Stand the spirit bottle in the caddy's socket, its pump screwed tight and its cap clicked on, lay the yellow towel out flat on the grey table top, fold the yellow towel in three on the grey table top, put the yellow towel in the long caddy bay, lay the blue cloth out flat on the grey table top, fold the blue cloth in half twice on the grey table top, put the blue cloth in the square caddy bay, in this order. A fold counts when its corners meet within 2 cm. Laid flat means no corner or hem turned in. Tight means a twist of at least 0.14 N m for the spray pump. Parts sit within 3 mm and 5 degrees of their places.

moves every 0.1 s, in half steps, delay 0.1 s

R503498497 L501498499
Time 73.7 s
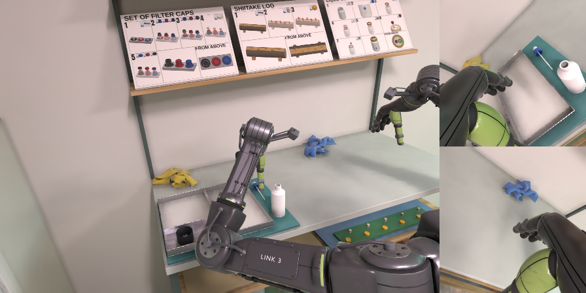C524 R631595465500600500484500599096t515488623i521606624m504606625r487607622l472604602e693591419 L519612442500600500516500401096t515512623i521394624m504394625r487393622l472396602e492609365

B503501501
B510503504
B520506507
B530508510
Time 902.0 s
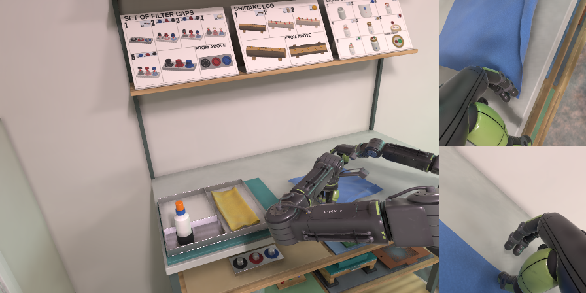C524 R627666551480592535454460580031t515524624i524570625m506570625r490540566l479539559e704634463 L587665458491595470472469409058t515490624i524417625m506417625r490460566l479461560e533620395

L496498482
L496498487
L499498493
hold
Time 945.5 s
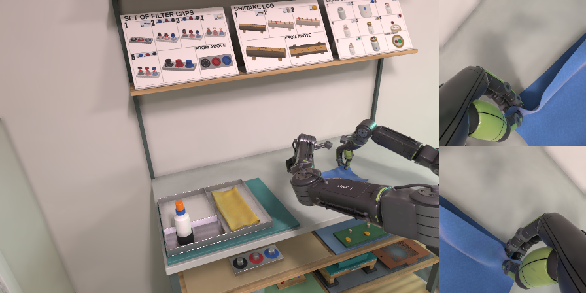C524 R631663535505599487463514592000t516541623i523556625m506555624r490543556l478542551e690628465 L575663516502599486513486402000t516457622i524446625m506447624r490457556l478459551e557613424

R499504501 L497506503
R499506499 L499506501
hold
L500498497
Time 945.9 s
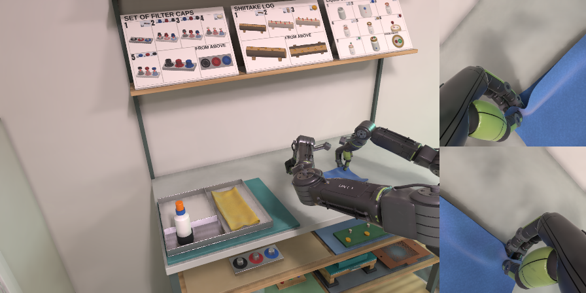C524 R631665535506599487463514592000t516541623i523556625m506555624r490543556l478542551e689628465 L574665517502599486514486402000t516457622i524446625m506447624r490457556l478459551e558613425

hold
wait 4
R501498501 L500498500
R500498506t501509497i499494498m500496498r500500502l500500501 L499498504t501493497i498504498m500503498r500500501l500500501
R498496507t500499499i500500499m500502499r500499504l501499503 L498498507t500503500i499498499m500497500r500503503l501502503
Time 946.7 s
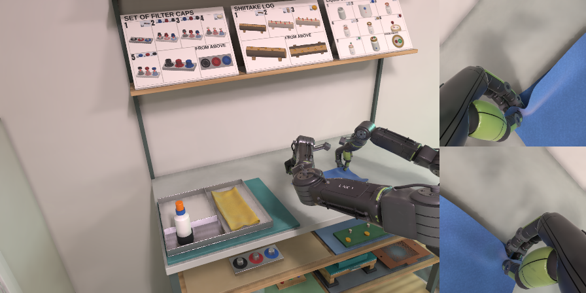C524 R631665536506599487463514592000t516541623i523556625m506555624r490543556l478542551e689628465 L574665517502599486514486402000t516457622i524446625m506447624r490457556l478459551e559613425

R497496508t499491501i501505500m500507501r500498508l501498507 L497498508t500510502i499493500m501492501r500503507l501503506
R498496510t499485501i501511500m500512501r500499505l500498505 L496498510t500517502i500488500m501486501r500501508l501502506
R498498510t500489502i501508501m500508501 L498496510t500512502i500492501m500492501l500500505
R497498508t500490500i500509500m500509500r500500502l500500502 L500496508t500511500i500491500m500491500
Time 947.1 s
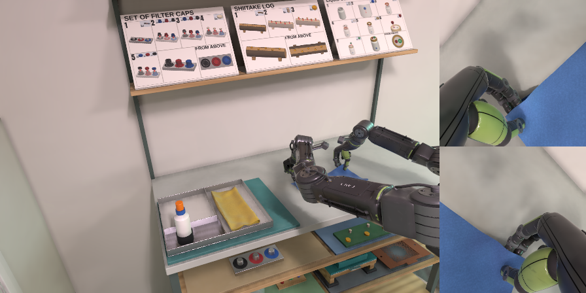C524 R630665538506599487463514592018t515531624i524563625m506564625r490541563l478539557e687625465 L573665520502599486514486402017t515469624i524437625m507436625r490460564l479461558e561612427

R497496506t500494500i500505500m500505500 L497494506m500495500r500500501
Rt500496500r500500502 Li500496500
Rr500500502l500500501 L501496499
Rr500499501
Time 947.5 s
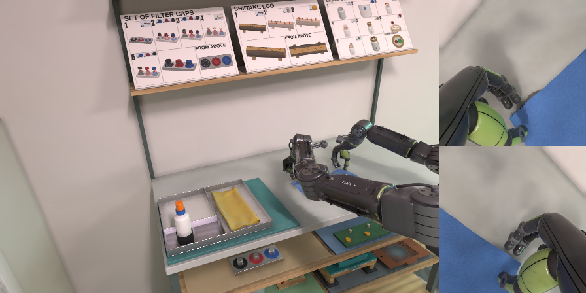C524 R629664540505599487463514592031t515524624i524570625m506570625r490541565l478539559e685623466 L573665521502599486514486402031t515476624i524430625m506430625r490460566l479461559e563612428

Rr500499501
R501496499 L500496497
R499490504504500501500 L499492501506500500500
R497484508510500504500 L497484506511500500500e490494496
R500478506514500506500 L497478503516500502500
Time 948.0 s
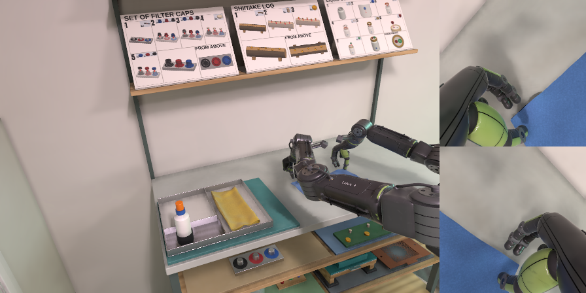C524 R629663541505599489463512592031t515523624i524570625m506570625r490540566l478539559e685623466 L573664522502599489514489402032t515476624i524430625m506430625r490460566l479461559e563612428

R501472501517500506500 L499470499520500503500
R503468494518500507500 L502468493520500503500
R503466492518500507500 L503464492520500503500
R503470492515500507500 L503468489517500503500
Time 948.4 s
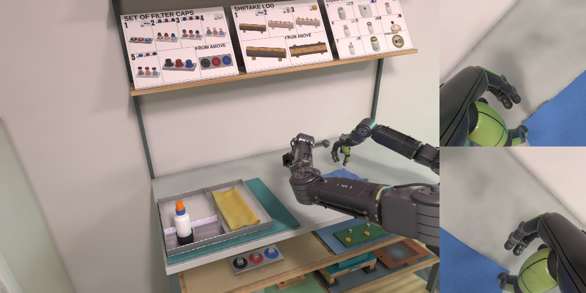C524 R629658542500600502462498593031t515523624i524570625m506570625r490540566l478539559e690627465 L572658523500600503514503401032t515476624i524430625m506430625r490460566l479461559e556611424

R503476492513500504500 L503474489513500502500
R502486493
R503494497501500501500 L503494497
R501498499501500501500
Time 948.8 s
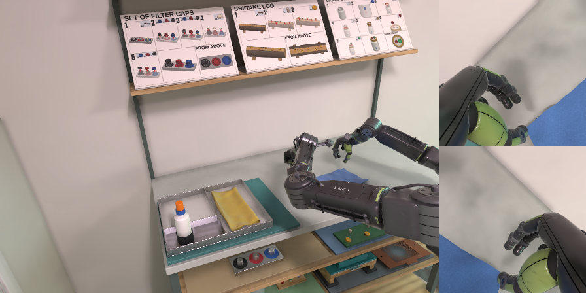C524 R629654541497600509463491592031t515523624i524570625m506570625r490540566l478539559e694630464 L573654522499599510514510402032t515476624i524430625m506430625r490460566l479461559e551612420

R501498499
hold
R500496497t500498500i500503500m500502500 L500496494503500500500
R497496494500494500500 L500494483504500499500
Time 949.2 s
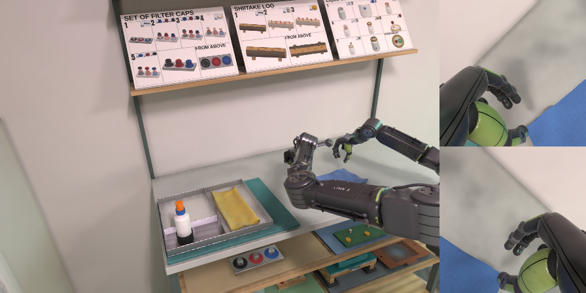C524 R629654541497599510463490592031t515523624i524570625m506570625r490540566l478539559e694630464 L573654522499599510514510402032t515476624i524430625m506430625r490460566l479461559e551612420

R493496490499486499500t500494500i500506500m500506500 L500492472507500499500
R489494486497478500500t500494500i500505500m500506500 L502488459509502497500
R485494484497474500500t500495500i500504500m500505500 L504486449511502497500
R483494483499470499500t500492500i500507500m500507500 L507486438513502496500e454510447
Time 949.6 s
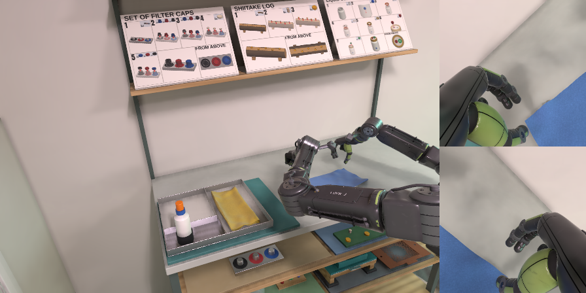C524 R627653539496600508452491587044t515518624i524576625m506576625r490540566l478539559e695630464 L573652515500599516514516402032t515476624i524430625m506430625r490460566l479461559e546614415

R481496480499466499500t500495500i500505500m500505500 L510490432516502496500
R479498478497464500500t500491500i500509500m500509500 L512496429520500495500
R476498478497464500500t500496500i500504500m500504500 L515498430523500495500
R475500474499464499500t500490500i500509500m500509500 L515500430526502495500
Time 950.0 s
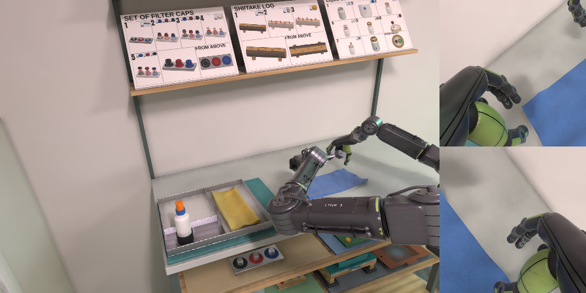C524 R622653535495600505431493572060t515510624i524585625m506585625r490540566l478539559e694629465 L575650502503595530514529405032t515476624i524430625m506430625r490460566l479461559e536617401

R474504473499464499500t501495500i500504500m500504500 L518502430528502495500
R474508473499464499500t501490500i500509500m500509500 L524506430530500496500e484534429
R474510473499464499500t500495500i500505500m500505500 L529510430530500496500
R475512471499464499500t500491500i500509500m500509500 L532512430530500496500
